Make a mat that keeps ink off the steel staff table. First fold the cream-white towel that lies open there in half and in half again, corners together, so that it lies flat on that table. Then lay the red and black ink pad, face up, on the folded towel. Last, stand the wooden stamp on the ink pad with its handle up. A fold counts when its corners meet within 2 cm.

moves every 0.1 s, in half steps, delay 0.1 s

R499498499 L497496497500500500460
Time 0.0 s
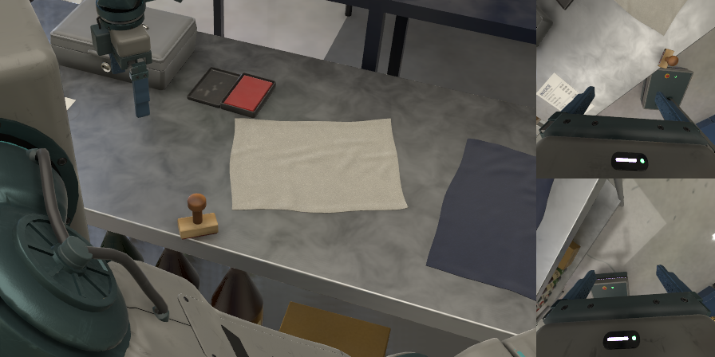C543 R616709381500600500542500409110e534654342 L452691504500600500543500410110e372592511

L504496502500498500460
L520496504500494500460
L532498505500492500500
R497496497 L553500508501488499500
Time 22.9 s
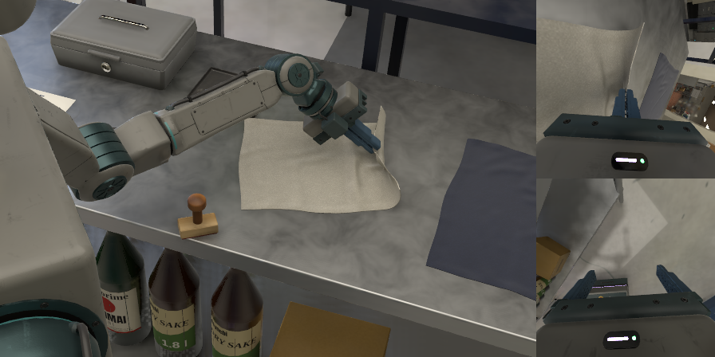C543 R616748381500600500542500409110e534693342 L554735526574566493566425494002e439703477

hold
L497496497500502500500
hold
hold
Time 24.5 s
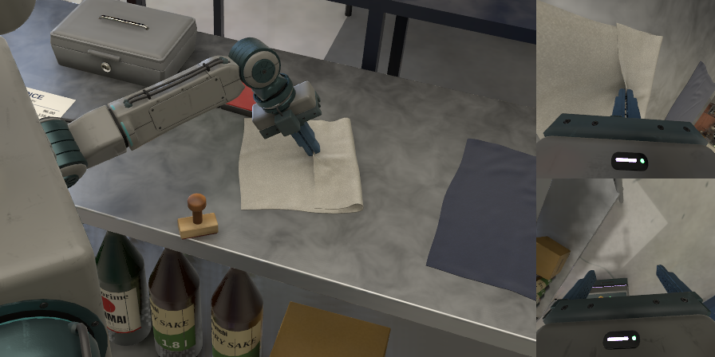C543 R616748381500600500542500409110e534693342 L525737525549587501587451502002e422704480

L398494496499500523500
L405498495499500520500
L420500495498500515500
L434502493500500511500
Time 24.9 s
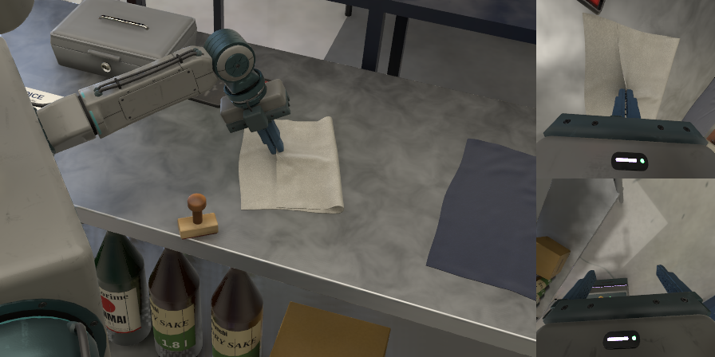C543 R616748381500600500542500409110e534693342 L511737525539592501592461502002e409700484

L458502496
L475500496
hold
hold
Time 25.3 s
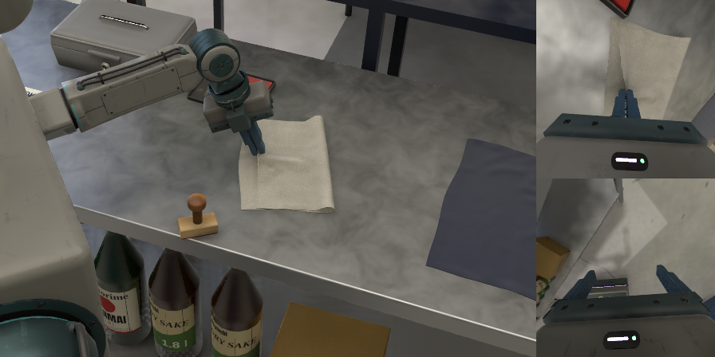C543 R616748381500600500542500409110e534693342 L502737524535594501594465502002e402698486

hold
hold
L490496498499510501500
L483498499499520501500
L477500499500526500500
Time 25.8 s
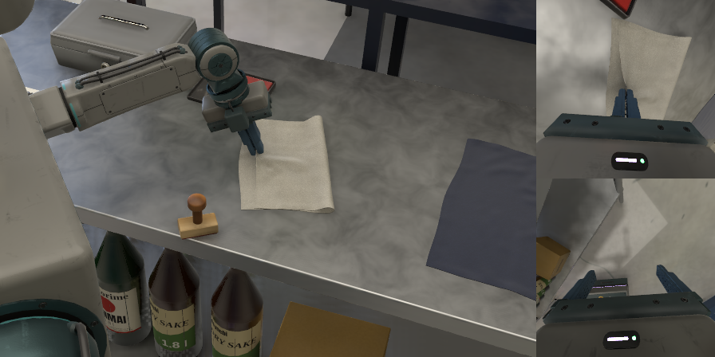C543 R616748381500600500542500409110e534693342 L502737524535594501594465501002e401697486

L477504499500526500500
L482504498
L489502497500510500500
hold
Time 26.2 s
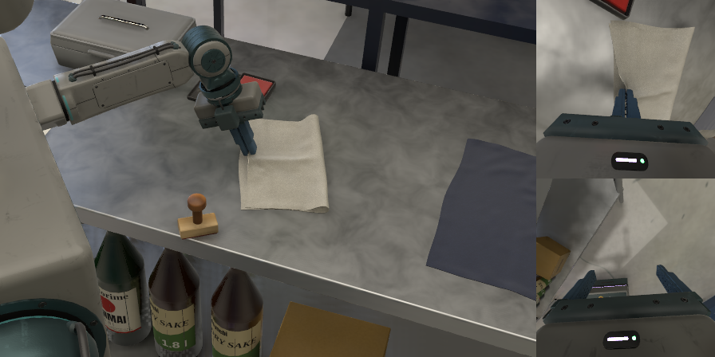C543 R616748381500600500542500409110e534693342 L499738524534594495593466489002e398695488

hold
L499496499
hold
L499496499500500500518
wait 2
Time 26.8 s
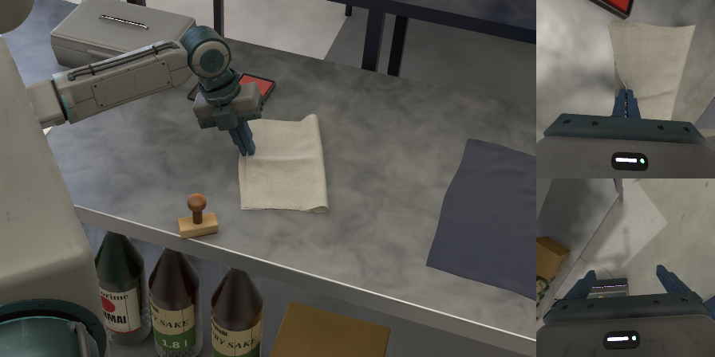C543 R616748381500600500542500409110e534693342 L498738524534594495593466487002e398695488

hold
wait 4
L500494497
L500486497
L499476499
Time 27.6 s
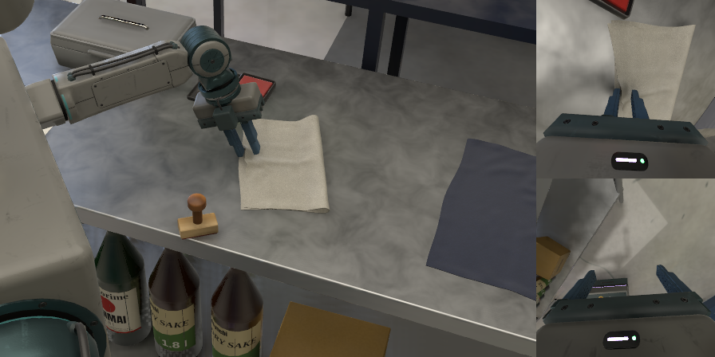C543 R616748381500600500542500409110e534693342 L498738524534594495593466487020e398695488

L499476499
hold
hold
hold
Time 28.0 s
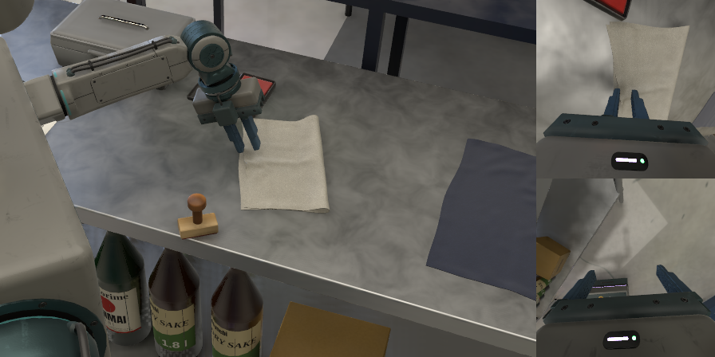C543 R616748381500600500542500409110e534693342 L498736524534594495593466487020e398693489

hold
R499496499
R499486499e504486502 L497486497e504492499
R499470499e504470502 L497470497e504476499
R499452499e504454502 L497450497e504460499
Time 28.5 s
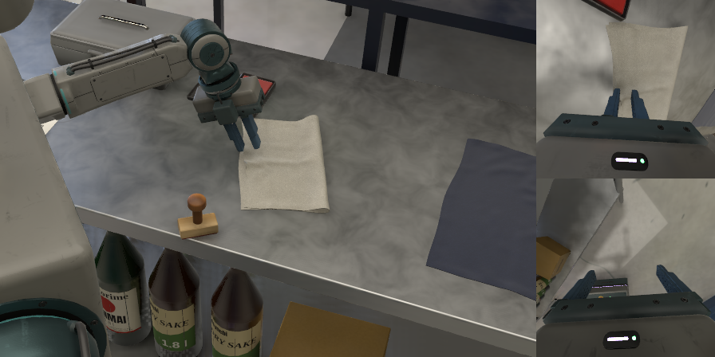C543 R616747381500600500542500409110e534693342 L498735524534594495593466487020e398693490

R499440496e504444502 L497438497e506450500
R499438496e503442500 L499436499e506446500
R499446496e503440500 L500446497e507450496
R499464499e503456503 L500464497e507466493
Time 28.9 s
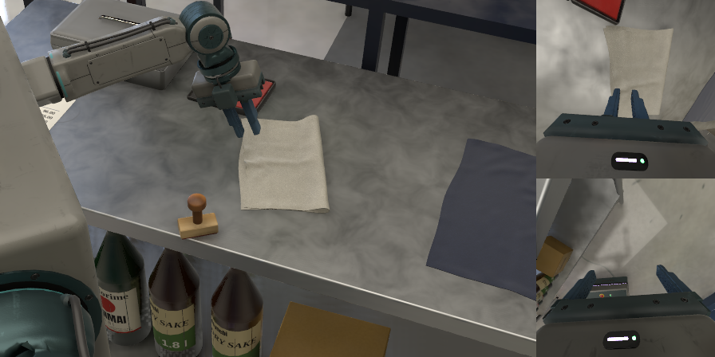C543 R616738381500600500542500409110e534686342 L498726524534594495593466487020e397685490

R499482499
hold
hold
hold
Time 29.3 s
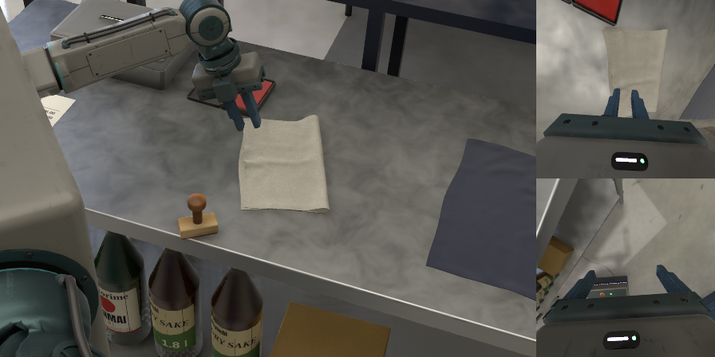C543 R616736381500600500542500409110e534681342 L498723524534594495593466487020e398681489

L512502510501516504503
L525508521503536509500
L537512531504554513500
L541514533505566514500
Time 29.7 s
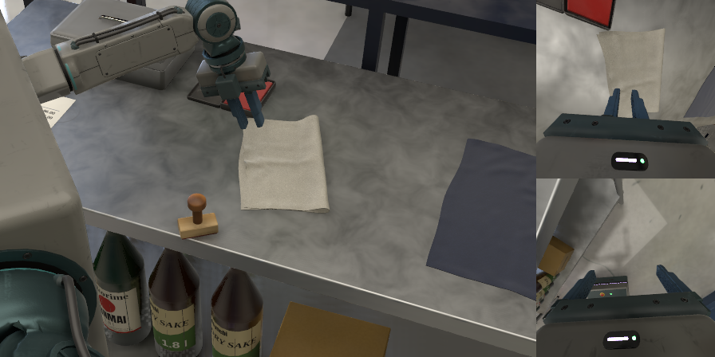C543 R616735381500600500542500409110e534681342 L500724526531595492592468477020e402682489

L540514534509572516500
L538512533509574516500
L536510533512574516500
L533510532514576515500
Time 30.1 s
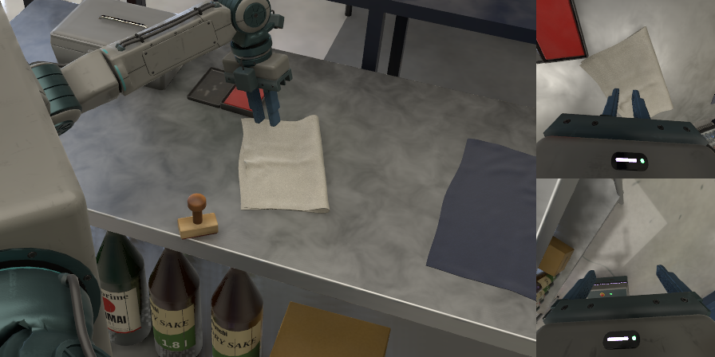C543 R616735381500600500542500409110e534681342 L507727533519597486579477443023e420684488

L534512534515576513500
L534512534515576510500
L537512537517576509500
L538512538518574508500
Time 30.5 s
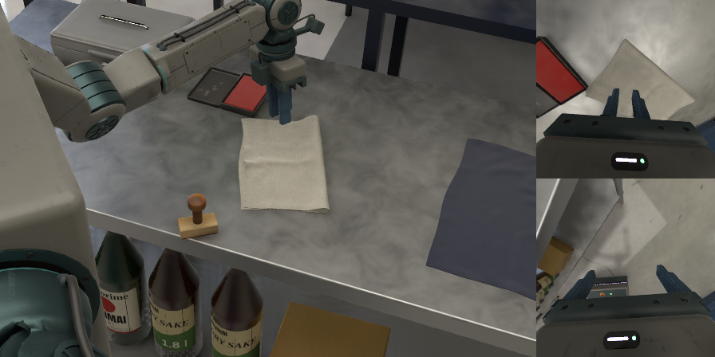C543 R616735381500600500542500409110e534681342 L513729538507599488550487414023e437683487

L541516541520574506500
L542520540518568505500
L537524534515554502500
L527524524511538500500
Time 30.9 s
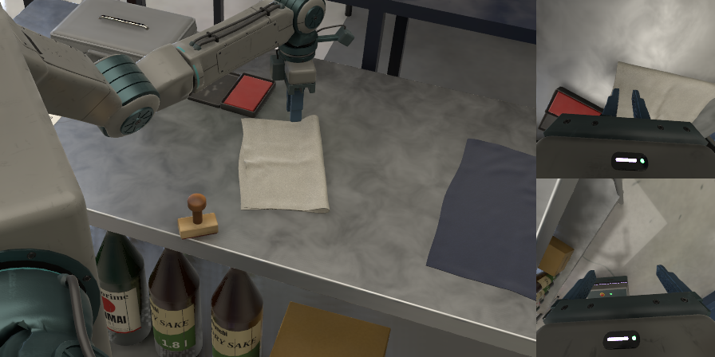C543 R616735381500600500542500409110e534681342 L519733545500600496513496401023e450679486

L514516515
L505508506
hold
hold
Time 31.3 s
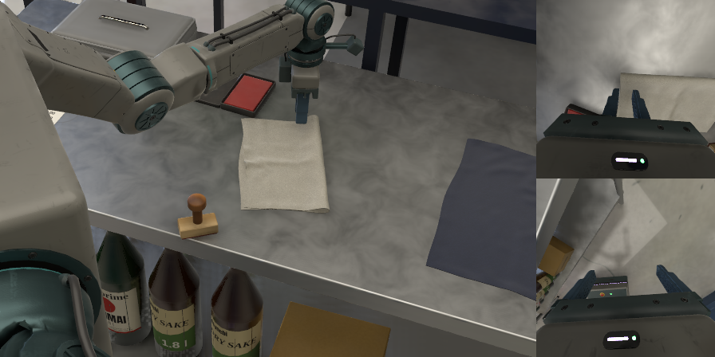C543 R616735381500600500542500409110e534681342 L522736548500600500501500400023e455677486

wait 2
L496500498
L492504500
L490506501500498500500
L490508501
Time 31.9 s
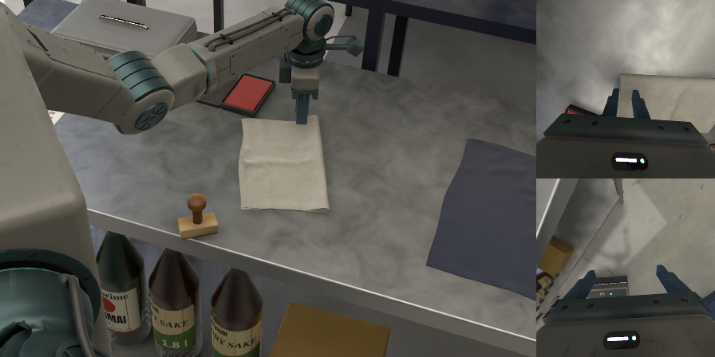C543 R616735381500600500542500409110e534681342 L522736548500600500500500400023e455677486

L492508500
L493510498500498500500
L496510498
L497510497
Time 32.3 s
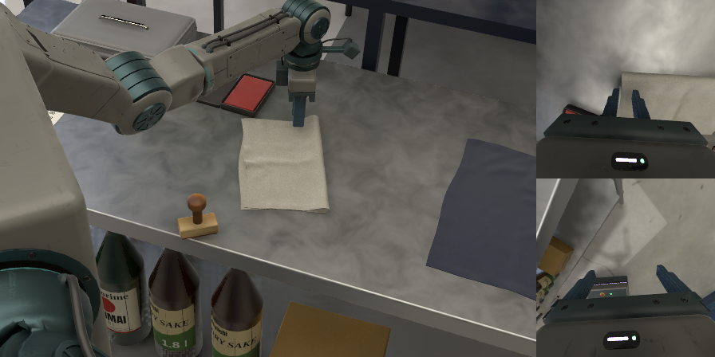C543 R616735381500600500542500409110e534681342 L521738548500600500501500400023e454677486

L499510499
L499512499
L499512499
L499512496
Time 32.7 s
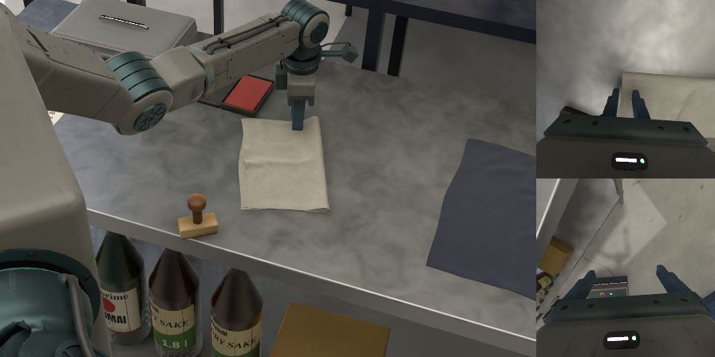C543 R616735381500600500542500409110e534681342 L520740548500600500502500400023e455677486

L499496496
hold
L499496499
hold
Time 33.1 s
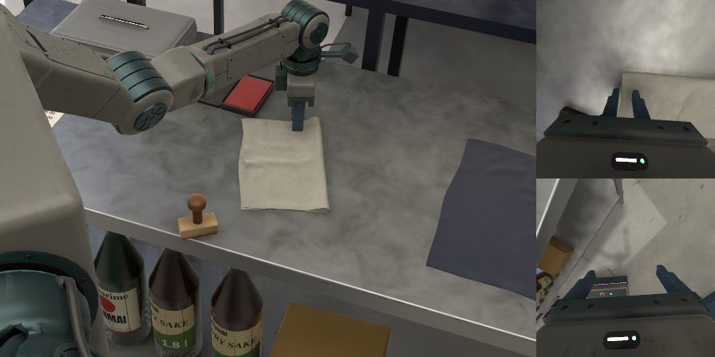C543 R616735381500600500542500409110e534681342 L520741548500600500502500400023e455677486

hold
hold
L497500497
L499502499500500500490
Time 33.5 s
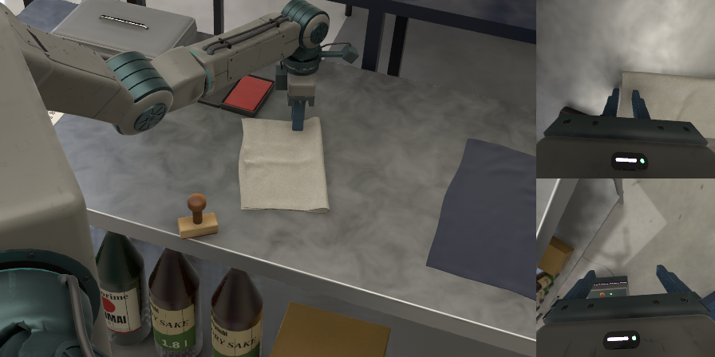C543 R616735381500600500542500409110e534681342 L520741548500600500502500400023e455677486

L499502496
L499502493500500500477
L499502490
L499502487
hold
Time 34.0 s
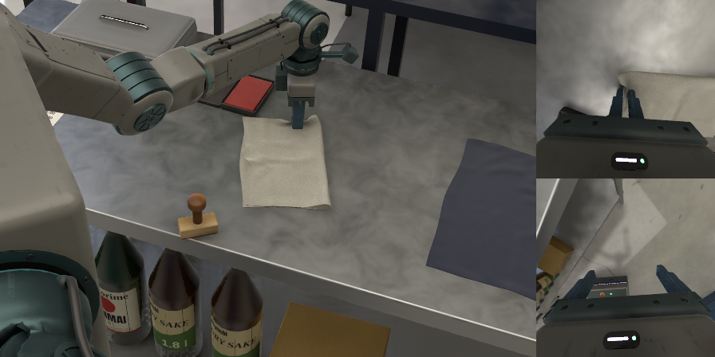C543 R616735381500600500542500409110e534681342 L520741548500600500502500400004e455677486

L499502490
hold
hold
hold
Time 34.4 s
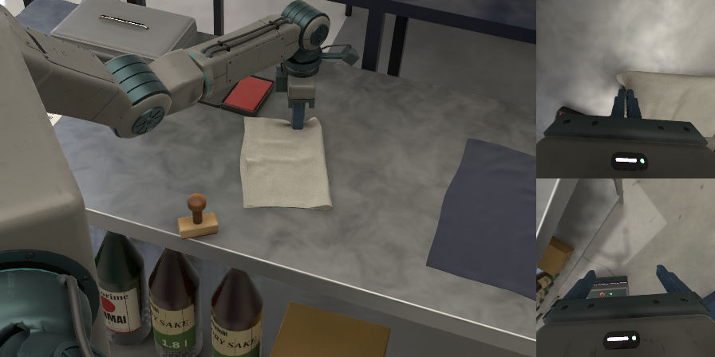C543 R616735381500600500542500409110e534681342 L521741547500600500502500400004e454678485

hold
L496494493520500501500
L496486490540500502500
L496480484555500501500
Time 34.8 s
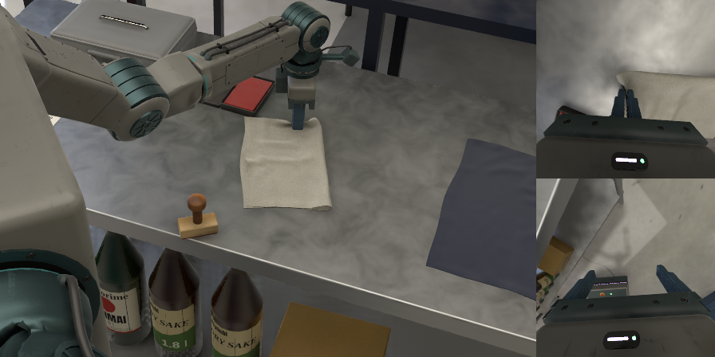C543 R616735381500600500542500409110e534681342 L520741547500600504502504400004e453679484

L496474481561500501500
L498474474564500501500
L498476472564500501500
L500482467564500501500
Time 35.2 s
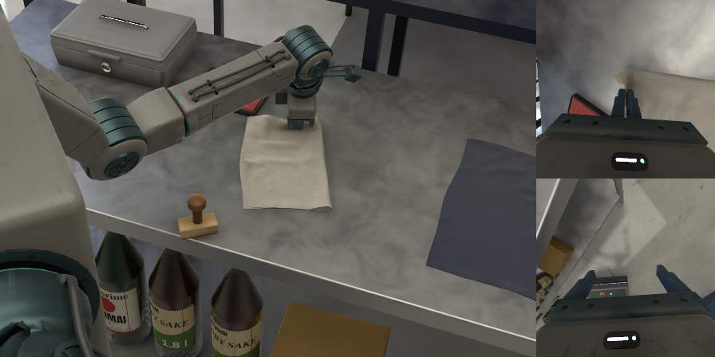C543 R616735381500600500542500409110e534681342 L520738544500595532502532405004e446690475

L500484465561500501500
L500490462554500502500
L500494459545500502500
L500498459537500501500
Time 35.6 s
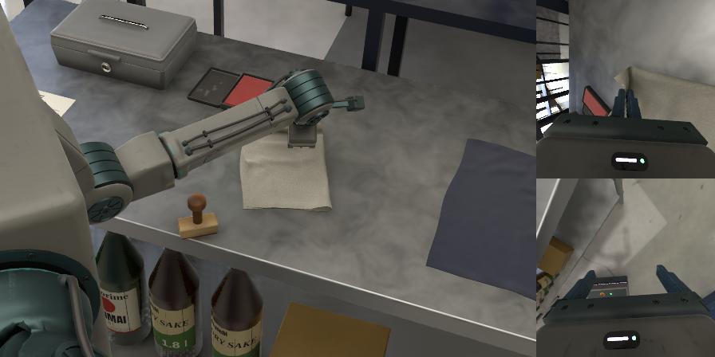C543 R616735381500600500542500409110e534681342 L520736539499578563501563422004e442699461

L500502459528500501500
L500502459
L499504460506500500500
L500502470
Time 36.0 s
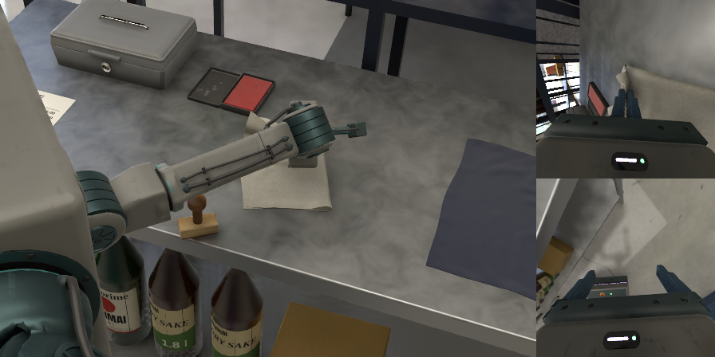C543 R616735381500600500542500409110e534681342 L520737532499568573501573432004e441703451

L499500482
hold
hold
hold
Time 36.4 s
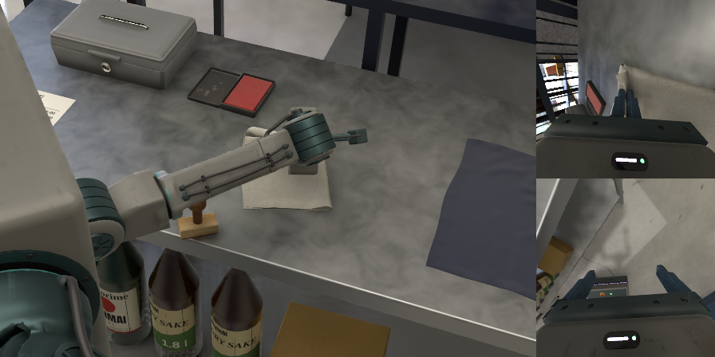C543 R616735381500600500542500409110e534681342 L521737529499568573501573432004e440704448

hold
hold
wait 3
L498492513494500500500
L496490528487500498500
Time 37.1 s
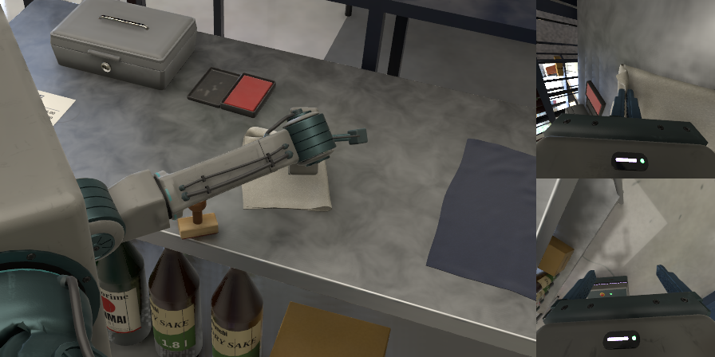C543 R616735381500600500542500409110e534681342 L521737529499568573501573432004e440704448

L497488541477500499500
L497490544466500499500
L498492545455500498500
L497498541445500499500
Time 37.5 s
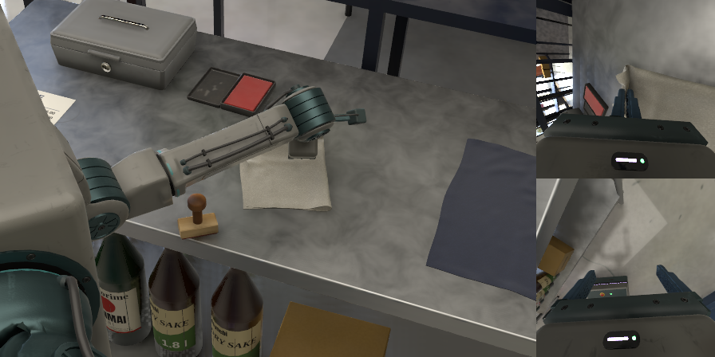C543 R616735381500600500542500409110e534681342 L520736535499577564501564423004e441701455

L497502538438500498500
L497506535434500499500
L499510531432500497500
L498512527438500498500
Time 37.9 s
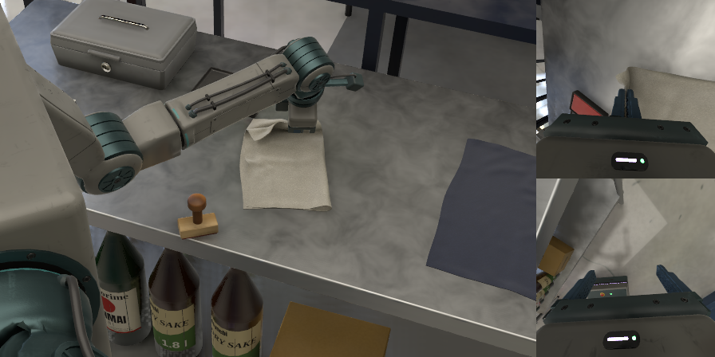C543 R616735381500600500542500409110e534681342 L520737542499594535501535406003e444693471

L498508515453500497500
hold
hold
hold
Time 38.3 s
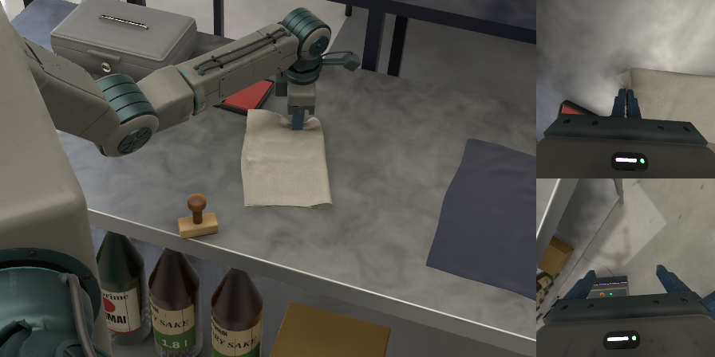C543 R616735381500600500542500409110e534681342 L520739545500599511502511401003e450684481

hold
L499496499
hold
L500498506489500500500
L500498508480500499519
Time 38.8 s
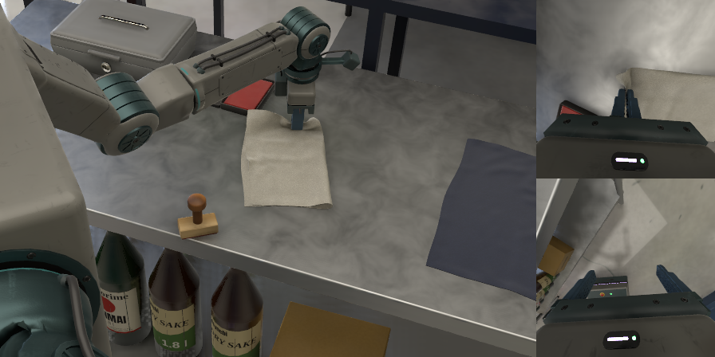C543 R616735381500600500542500409110e534681342 L520739545500599510502510401003e450683481

L500498508480500499500
L498498504
hold
hold
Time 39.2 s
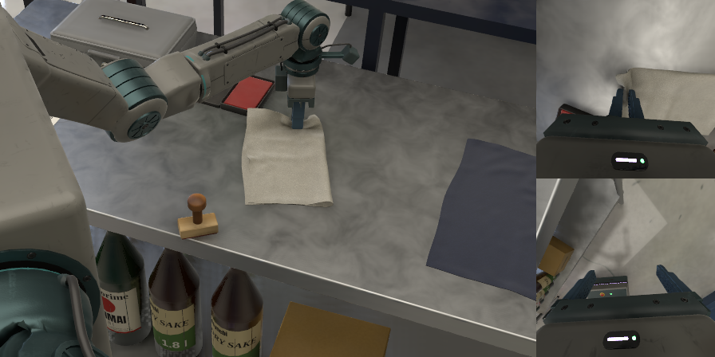C543 R616735381500600500542500409110e534681342 L520740546500600501502501400020e453679485

hold
hold
hold
L500494497
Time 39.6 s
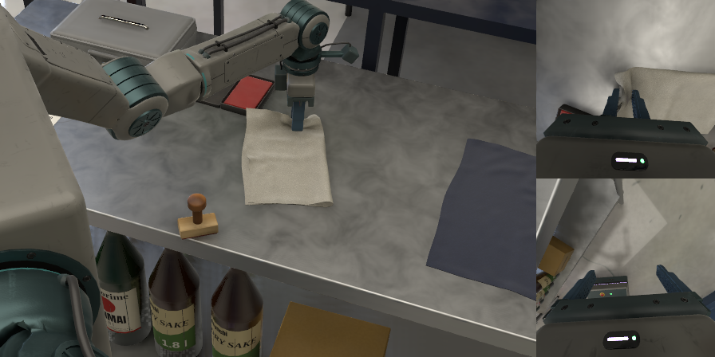C543 R616735381500600500542500409110e534681342 L520739546500600500502500400022e453679485

L499476493
L499458482
L500448450
L503452415
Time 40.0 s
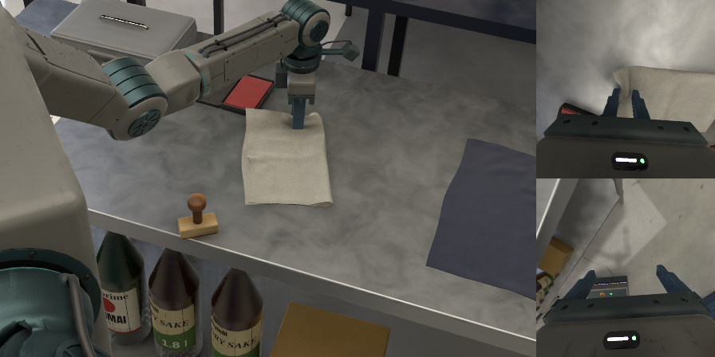C543 R616735381500600500542500409110e534681342 L520737546500600500502500400022e452679485

L503468380503500500500
L504482360504498502500
L504492349504498502500
L504496349504498502500
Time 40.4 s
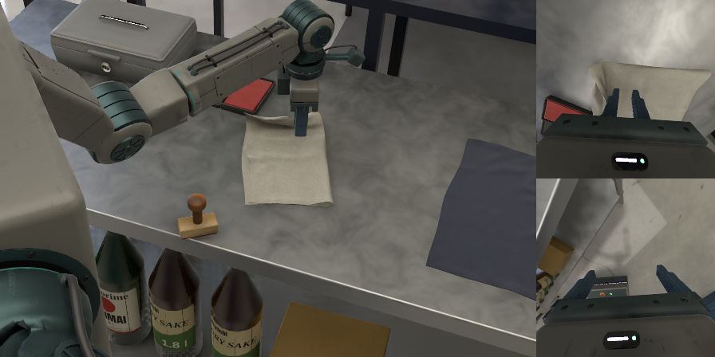C543 R616735381500600500542500409110e534681342 L521731533500600502502502400022e447687478

L504498357
L504500369503500500500
L502506387
L502512405503500500500
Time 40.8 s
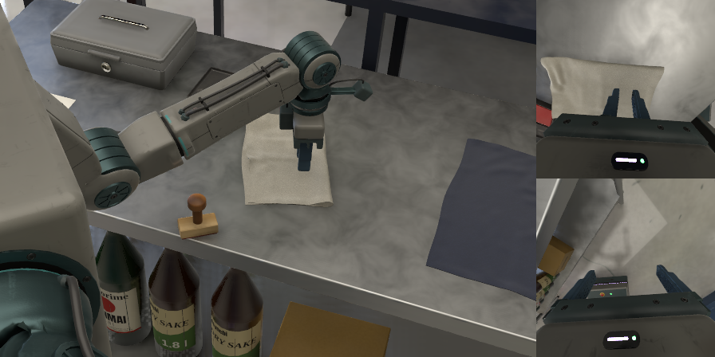C543 R616735381500600500542500409110e534681342 L522731510500600504502504400022e444697464

L501522434
L500526459
L499522479
hold
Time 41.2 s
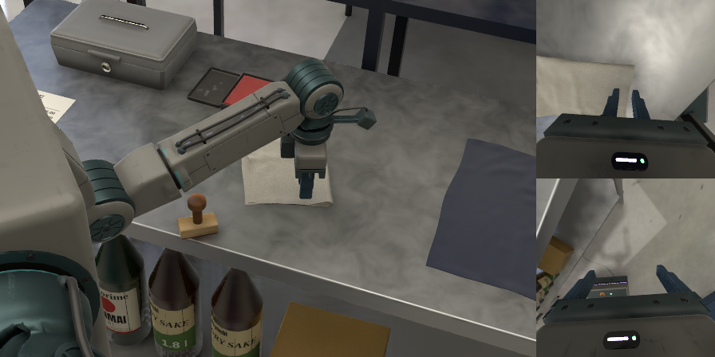C543 R616735381500600500542500409110e534681342 L522734495500600506502506400022e443702454

hold
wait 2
L499498499
L499502501
L497506503
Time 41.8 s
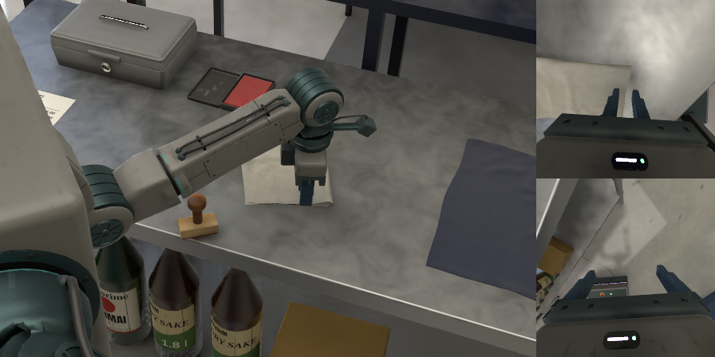C543 R616735381500600500542500409110e534681342 L522736494500600505502505400022e443702452

L497508506
L497510506
L498512504
L499512501
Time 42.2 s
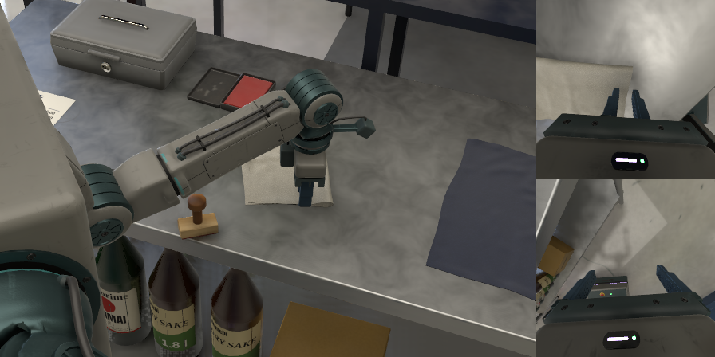C543 R616735381500600500542500409110e534681342 L522737495500600505502505400022e443702453

L499512499
L499512499
L499514499
L499514499
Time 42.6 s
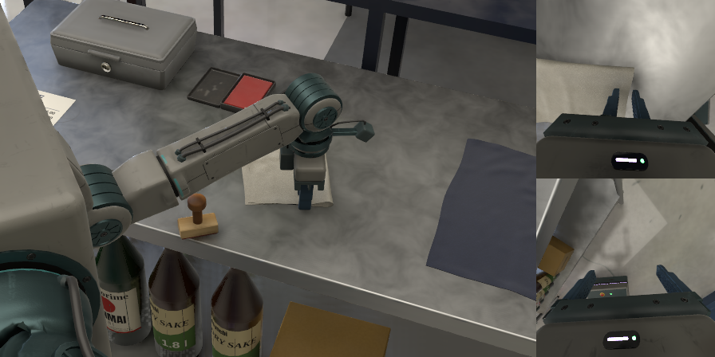C543 R616735381500600500542500409110e534681342 L522740496500600505502505400022e442702453

L499514499
L499498499
hold
hold
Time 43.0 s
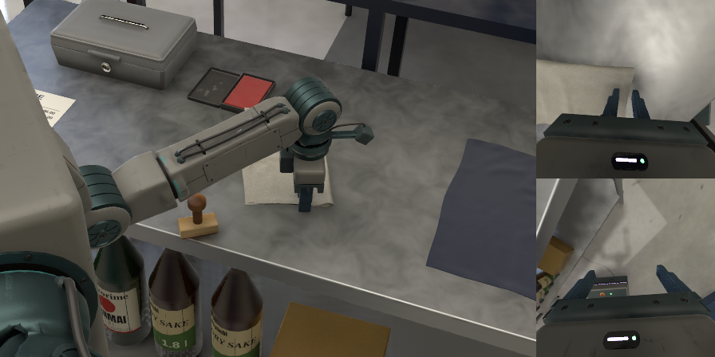C543 R616735380500600500542500409110e534681342 L522741496500600506502506400022e442702452

hold
hold
hold
L499500499
L499502499
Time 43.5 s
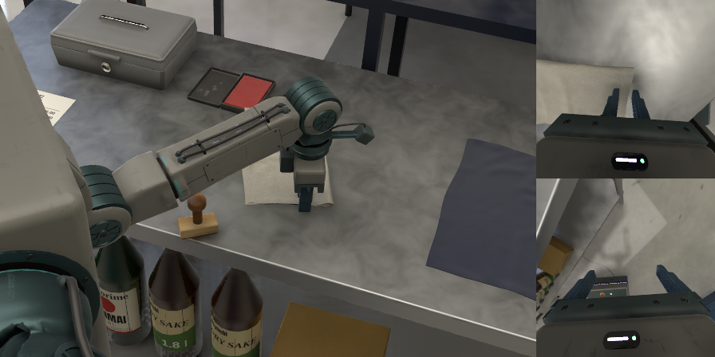C543 R616735381500600500542500409110e534681342 L522741496500600506502506400022e442702452

L499504499
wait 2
L499504501500500500496
L499504501500500500493
L498504504
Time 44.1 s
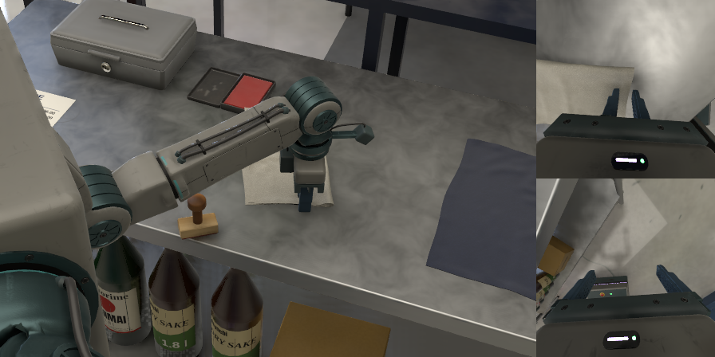C543 R616735381500600500542500409110e534681342 L522741496500600506502506400023e442702452

hold
L498504504500500500497
L498504504
hold
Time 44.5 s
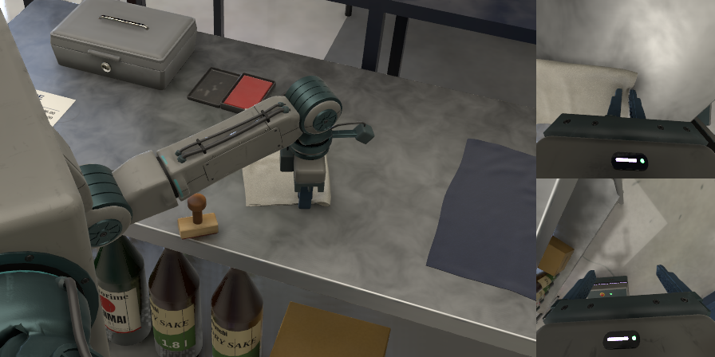C543 R616735381500600500542500409110e534681342 L522741496500600506502506400013e443702453

hold
hold
L497504503497500500497
L498504504497500500504
L498504504499500501506
